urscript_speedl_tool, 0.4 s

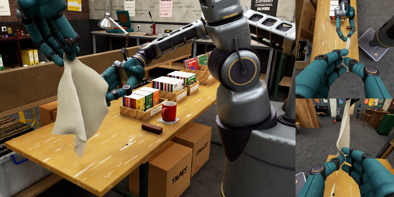R -166 336 994, -48 39 -79, -86 -5 50, 0, tips 0 -15 232, 37 0 232, 0 10 236, -37 -1 232. L -267 139 849, 25 89 39, 83 1 -55, 0, tips 0 11 231, 37 2 232, 0 -16 237, -37 -3 232. Camera 580, 0 33 94, 100 -1 0

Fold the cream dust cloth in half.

speedl(in_tool([0.047, -0.040, -0.056, -0.21, -0.60, -0.04]), a=5) # right
rq_move(254) # right
set_thumb([0.000, 0.000, 0.000]) # right
set_index([0.000, 0.000, 0.000]) # right
set_middle([0.000, 0.000, 0.000]) # right
set_ring([0.000, 0.000, 0.000]) # right
speedl(in_tool([-0.105, 0.049, 0.013, -0.01, 0.37, 0.01]), a=5) # left
rq_move(255) # left
set_thumb([0.000, 0.000, 0.000]) # left
set_index([0.000, 0.000, 0.000]) # left
set_middle([0.000, 0.000, 0.000]) # left
set_ring([0.000, 0.000, 0.000]) # left
